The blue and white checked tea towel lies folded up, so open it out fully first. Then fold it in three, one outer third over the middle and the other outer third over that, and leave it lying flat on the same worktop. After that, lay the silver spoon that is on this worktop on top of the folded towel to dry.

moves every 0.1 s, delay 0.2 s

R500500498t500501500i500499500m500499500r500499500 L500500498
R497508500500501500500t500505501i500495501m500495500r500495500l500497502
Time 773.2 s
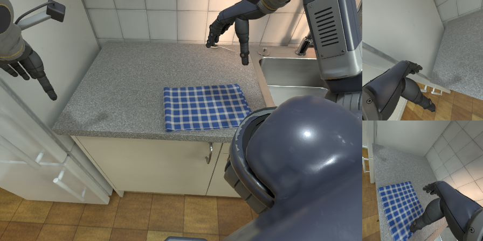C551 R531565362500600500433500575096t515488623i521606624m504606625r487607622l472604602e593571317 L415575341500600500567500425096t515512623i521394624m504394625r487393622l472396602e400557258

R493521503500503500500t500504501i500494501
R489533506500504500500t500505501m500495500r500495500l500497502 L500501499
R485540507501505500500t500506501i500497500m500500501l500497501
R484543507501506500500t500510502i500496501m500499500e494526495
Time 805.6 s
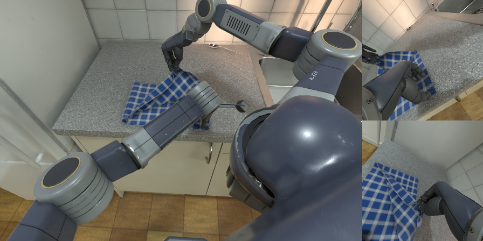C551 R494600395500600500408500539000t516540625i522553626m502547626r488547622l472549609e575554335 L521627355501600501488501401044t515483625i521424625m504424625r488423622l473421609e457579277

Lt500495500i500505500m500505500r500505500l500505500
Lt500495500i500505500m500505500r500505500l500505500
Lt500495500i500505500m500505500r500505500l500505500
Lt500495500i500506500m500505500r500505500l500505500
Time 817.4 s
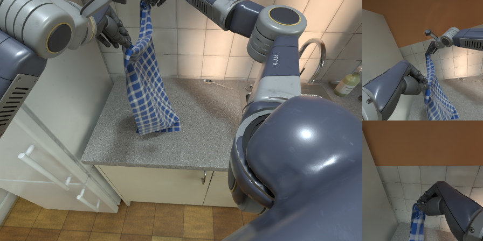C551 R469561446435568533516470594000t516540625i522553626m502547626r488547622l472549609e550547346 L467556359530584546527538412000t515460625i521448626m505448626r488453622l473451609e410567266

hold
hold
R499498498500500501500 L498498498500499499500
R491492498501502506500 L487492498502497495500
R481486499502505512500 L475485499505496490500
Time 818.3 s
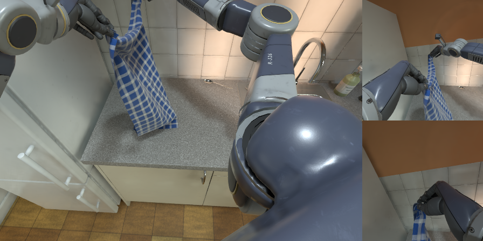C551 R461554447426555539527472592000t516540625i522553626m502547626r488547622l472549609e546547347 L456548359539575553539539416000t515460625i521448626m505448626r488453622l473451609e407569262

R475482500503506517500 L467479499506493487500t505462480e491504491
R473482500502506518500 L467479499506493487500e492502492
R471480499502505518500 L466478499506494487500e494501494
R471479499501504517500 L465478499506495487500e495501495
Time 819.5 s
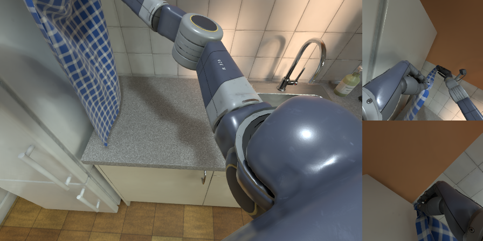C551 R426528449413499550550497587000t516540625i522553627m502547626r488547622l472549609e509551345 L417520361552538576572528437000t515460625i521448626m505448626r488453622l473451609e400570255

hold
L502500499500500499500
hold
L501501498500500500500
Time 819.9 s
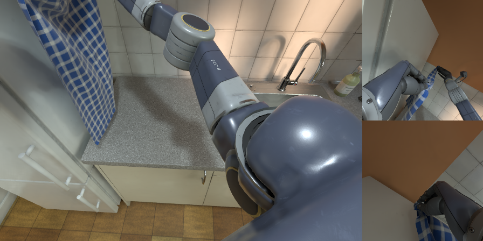C551 R425527449413496550550498587000t516540625i522553627m502547626r488547622l472549609e505550344 L415519361552537577573528438000t515460625i521448626m505448626r488453622l473451609e399569255

hold
hold
R502500497
hold
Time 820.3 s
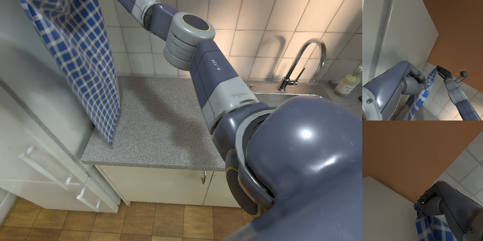C551 R425527449413496550550498587000t516540625i522553627m502547626r488547622l472549609e505550344 L415519361552537577573527437000t515460625i521448626m505448626r488453622l473451609e400569255

R502500498
hold
hold
hold
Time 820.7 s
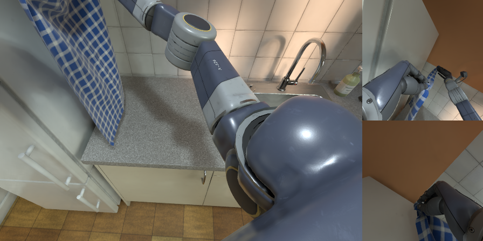C551 R425527449413496550550498587000t516540625i522553627m502547626r488547622l472549609e506550344 L415519361552537577573527437000t515460625i521448626m505448626r488453622l473451609e399569255

hold
hold
hold
R501500498
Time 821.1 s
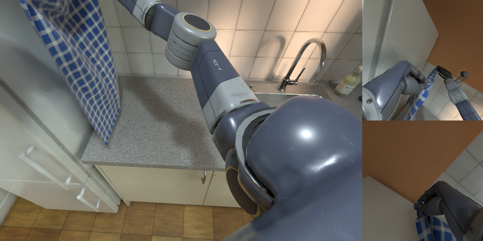C551 R425527449413496550550498587000t516540625i522553627m502547626r488547622l472549609e506550344 L415519361552537577573527437000t515460625i521448626m505448626r488453622l473451609e400569255

hold
hold
hold
hold
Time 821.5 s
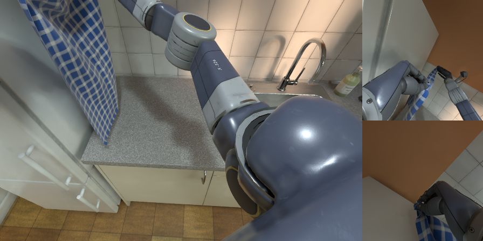C551 R425527449413496550550498587000t516540625i522553627m502547626r488547622l472549609e506550344 L415519361552537577573527437000t515460625i521448626m505448626r488453622l473451609e399569255

hold
hold
hold
hold
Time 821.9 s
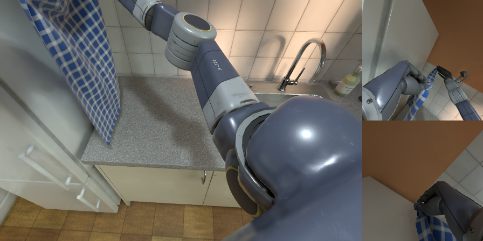C551 R425527449413496550550498587000t516540625i522553627m502547626r488547622l472549609e506550344 L415519361552537577573527437000t515460625i521448626m505448626r488453622l473451609e399569255

hold
hold
hold
hold
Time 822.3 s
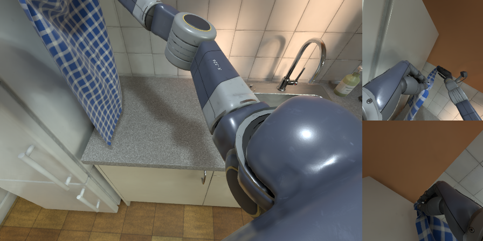C551 R425527449413496550550498587000t516540625i522553627m502547626r488547622l472549609e506550344 L415519361552537577573527437000t515460625i521448626m505448626r488453622l473451609e399569255

hold
hold
hold
hold
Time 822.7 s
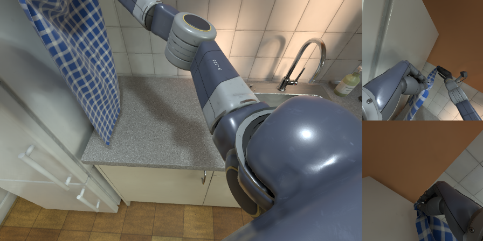C551 R425527449413496550550498587000t516540625i522553627m502547626r488547622l472549609e506550344 L415519361552537577573527437000t515460625i521448626m505448626r488453622l473451609e399569255

hold
hold
hold
hold
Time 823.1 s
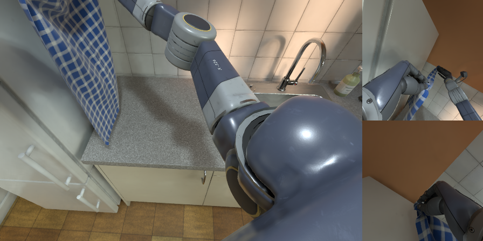C551 R425527449413496550550498587000t516540625i522553627m502547626r488547622l472549609e506550344 L415519361552537577573527437000t515460625i521448626m505448626r488453622l473451609e399569255

hold
hold
hold
hold
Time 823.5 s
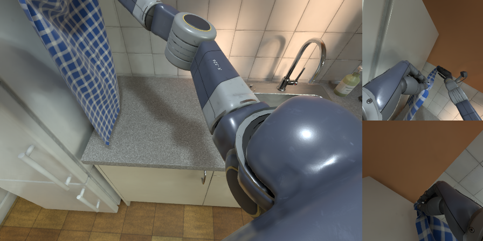C551 R425527449413496550550498587000t516540625i522553627m502547626r488547622l472549609e506550344 L415519361552537577573527437000t515460625i521448626m505448626r488453622l473451609e399569255

hold
hold
hold
hold
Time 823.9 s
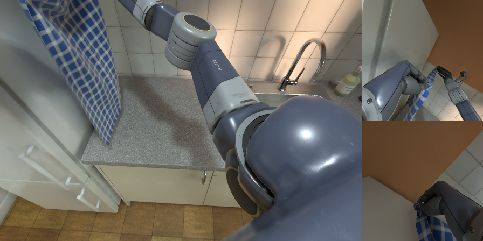C551 R425527449413496550550498587000t516540625i522553627m502547626r488547622l472549609e506550344 L415519361552537577573527437000t515460625i521448626m505448626r488453622l473451609e399569255

hold
hold
hold
hold
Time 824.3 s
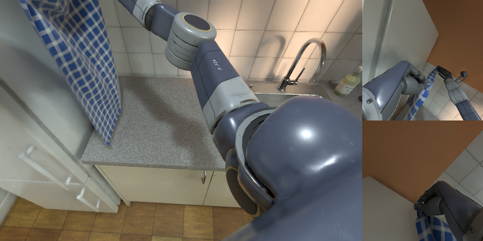C551 R425527449413496550550498587000t516540625i522553627m502547626r488547622l472549609e506550344 L415519361552537577573527437000t515460625i521448626m505448626r488453622l473451609e399569255

hold
hold
hold
hold
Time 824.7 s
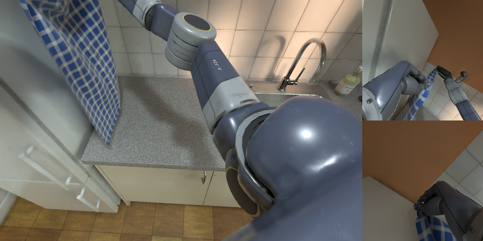C551 R425527449413496550550498587000t516540625i522553627m502547626r488547622l472549609e506550344 L415519361552537577573527437000t515460625i521448626m505448626r488453622l473451609e399569255

R496503488499499499500 L497503488
R492508478499498497500 L494507477499500500500
R497512474499498495500e524506509 L499512472498501501500
R504515475499499494500e528505508 L508515474498502502500
R516517484499501494500e528506507 L519517484498503503500
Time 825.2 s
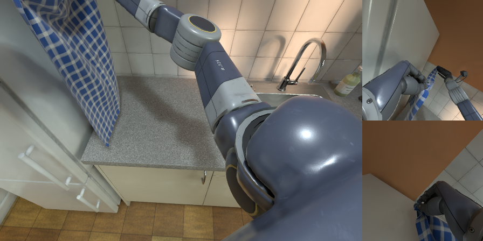C551 R423528444413498549549498587000t516540625i522553627m502547626r488547622l472549609e509552345 L414521357552538577573527437000t515460625i521448626m505448626r488453622l473451609e398572253

R526517493498503494500e529504505 L528517494498504504500
R530517498498503493500 L532517499498504505500
R530516498499502493500 L533518499498504504500
R529516497499502494500 L531518498499504504500e504508502
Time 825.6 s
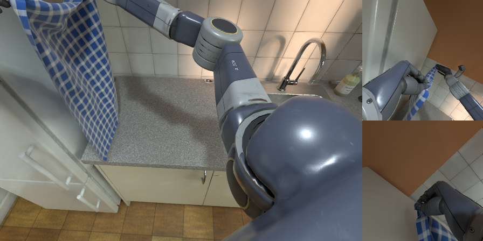C551 R428534438413506550549495587000t516540625i522553627m502547626r488547622l472549609e523554349 L419527350553541574570528434000t515460625i521448626m505448626r488453622l473451609e397577250

R528516497498503493500 L530519497499505505500e503506501
R527517497498503493500 L530519497499505506500
R528517498499502492500 L530519498498505507500
R528518500499502492500e523499497 L530520499498506507500
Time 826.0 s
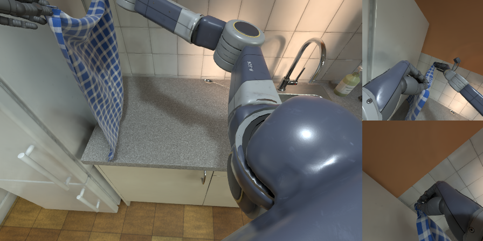C551 R440542437417516553552492585000t516540625i522553627m502547626r488547622l472549609e535555349 L433535349554546570564531430000t515460625i521448626m505448626r488453622l473451609e398581250

R528517500498502492500 L530519499499506507500
R527517499498503492500 L530520499499505506500
R526519498498503492500 L529520498499505506500
R525520498498502492500 L528521498499506507500
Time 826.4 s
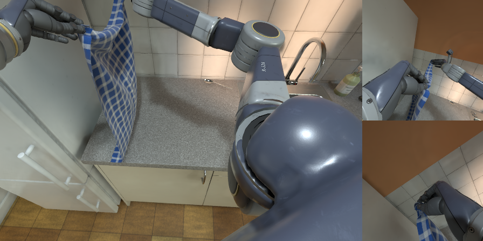C551 R454551438422528556554487583000t516540625i522553627m502547626r488547622l472549609e545555348 L447544349555555564553536423000t514460625i521448626m505448626r488453622l473451609e401584252

R525520499498501492500e518498495 L527523499499505507500e505504502
R524521499497501492500 L526524499499505506500
R523521499497501492500 L525524498499505506500
R521520499498501492500 L523522498499505506500
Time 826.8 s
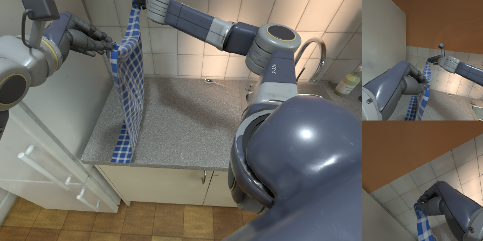C551 R464559438427538557556484582000t516540625i522553627m502547626r488547622l472549609e553556346 L458553349554560559545539419000t514460625i521448626m505448626r488453622l473451609e404586254

R519517499498501493500 L521519499499504505500
R516516499498500494500e508497497 L517518499500503504500
R514515499498500494500 L516516499500503504500
R513513499498501494500 L515515498499503504500
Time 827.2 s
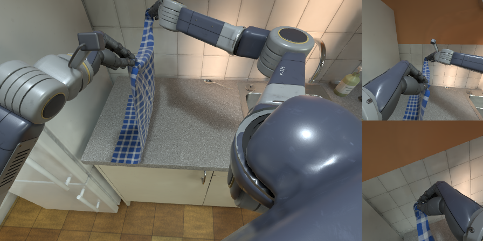C551 R475569438434550556555480581000t516540625i522553627m502547626r488547622l472549609e559557344 L470564349552566554534541416000t514460625i521448626m505448626r488453622l473451609e407589255

R513511499498501495500 L513513498499503503500
R508507498 L509508499500502502500
hold
L500501498
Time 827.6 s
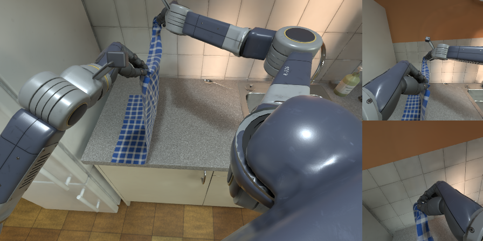C551 R481576438439557555553478582000t516540625i522553627m502547626r488547622l472549609e562556343 L476571349551570551528542414000t514460625i521448626m505448626r488453622l473451609e409591256

hold
hold
hold
hold
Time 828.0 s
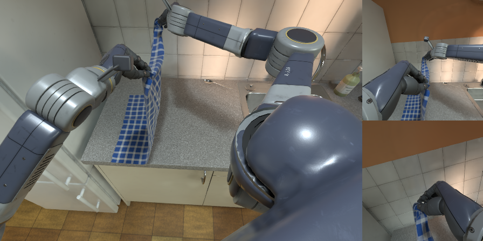C551 R482576438439557555553478582000t516540625i522553627m502547626r488547622l472549609e562556343 L477572349550570551527543414000t514460625i521448626m505448626r488453622l473451609e410592256

R500499499
hold
hold
hold
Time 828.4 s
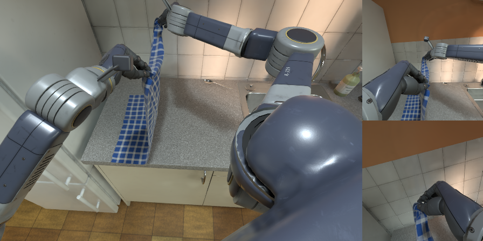C551 R482576438439557555553478582000t516540625i522553627m502547626r488547622l472549609e562556343 L477572349550570551527543414000t514460625i521448626m505448626r488453622l473451609e410592256

L500500498
hold
hold
hold
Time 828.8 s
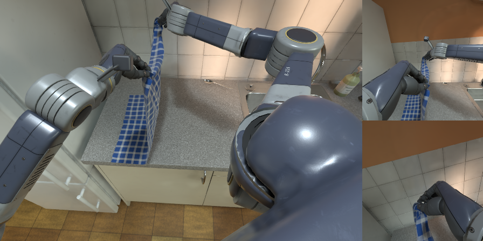C551 R482576438439557555553478582000t516540625i522553627m502547626r488547622l472549609e562556343 L477572349550570551527543414000t514460625i521448626m505448626r488453622l473451609e410592256

hold
hold
hold
hold
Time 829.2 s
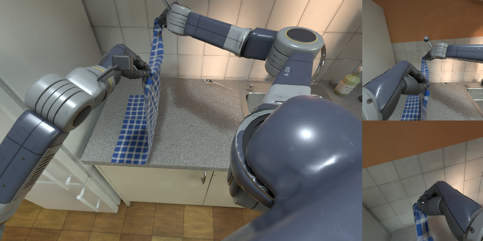C551 R482576438439557555553478582000t516540625i522553627m502547626r488547622l472549609e562556343 L477572349550570551527543414000t514460625i521448626m505448626r488453622l473451609e410592256

hold
hold
hold
hold
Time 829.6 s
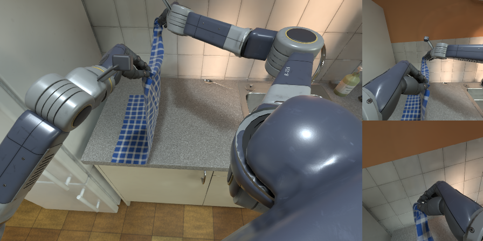C551 R482576438439557555553478582000t516540625i522553627m502547626r488547622l472549609e562556343 L477572349550570551527543414000t514460625i521448626m505448626r488453622l473451609e410592256

R509510498499500497500 L511510498501502502500e502501501
R519520499498501494500 L522521498501504504500e506504502
R526526499497501493500 L530528498500505506500
R528529499497500492500e512502494 L534531498501506507500
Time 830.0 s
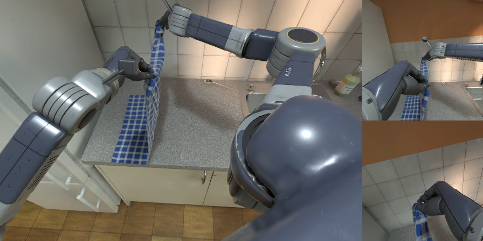C551 R485579438441560555553477582000t516540625i522553627m502547626r488547622l472549609e563556342 L481575349550571550525544413000t514460625i521448626m505448626r488453622l473451609e410592257

R529531499496500492500e513501493 L535533498501506507500
R529531499496500491500e511503494 L535534498501506506500
R529531499496500491500e509504495 L535533497501506506500
R529532499496501491500e508505496 L535534497501506507500
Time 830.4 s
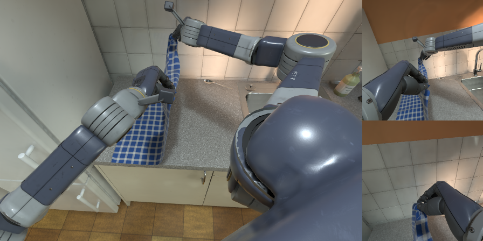C551 R497593439449569551550475583000t516541625i522553627m502547626r488547622l472549609e568558340 L495589349547575546513546412000t514460625i521448626m505448626r488453622l473451609e416596258

R529531500496501491500e506503497 L535533498501506507500
R529531499496501491500e506504496 L535533498501506507500e511503504
R529531499497501492500e506507496 L535534497502506506500e520506505
R530532498497501493500e506510496 L534534498503506506500
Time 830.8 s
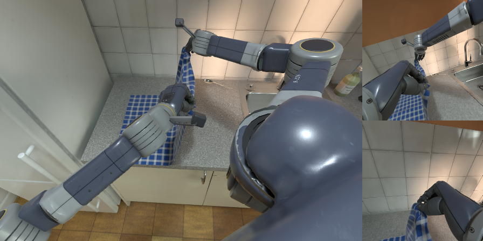C551 R510607439460578547547474584000t516541625i522553627m502547626r488547622l472549609e572559337 L510603349543579543500548412000t514460625i521448626m505448626r488453622l473451609e424599261

R530533498497502494500e505510496 L534534497503506506500
R529532498497502495500e504510496 L534533497503506506500
R529532498497502495500e503511497 L534534497504507506500
R530533497497502495500e503513497 L533536497504507506500
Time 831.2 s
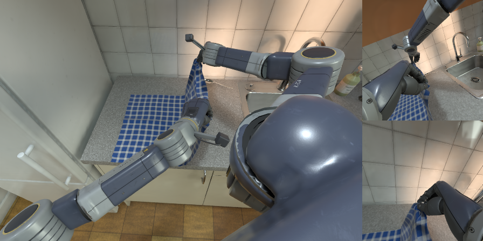C551 R522619439468584544546473584000t516541625i522554627m502547626r488547622l472549609e575563336 L523616349540581542489550414000t514460625i521448626m505448626r488453622l473451609e433601263

R529533498497502494500e501513498 L533535497504506506500
R530532498497503494500e499512499 L533533498504506505500
R529532498497503495500 L533533497504506505500
R528531498497502495500 L531532497503506505500
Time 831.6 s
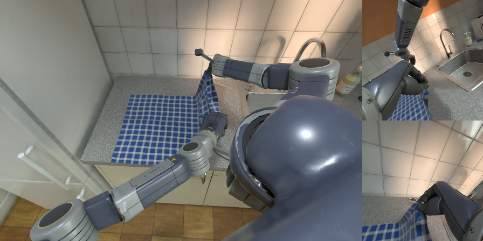C551 R535634439476588541547473584000t516541625i522554627m502547626r488547622l472549609e576568334 L538631348536583543475553419000t515460625i521448626m505448626r488453622l473451609e445604264

R523526498498501496500 L527527497503505505500
R519521498498502496500 L522522499503504504500
R517519498498502496500e495506502 L519520498503503503500
R515517498498501497500 L517517498502503503500
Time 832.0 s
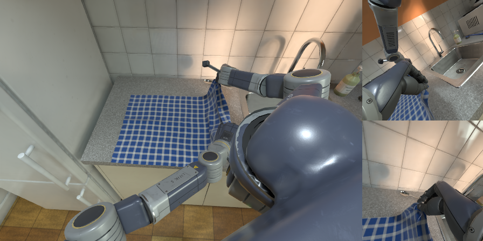C551 R548649438484591537547474584000t516541625i522554627m502547626r488547622l472549609e575575333 L553647348533583544463554425000t515460625i521448626m505448626r488453622l473451609e459605263

R509510498 L510511498
hold
L499500498
hold
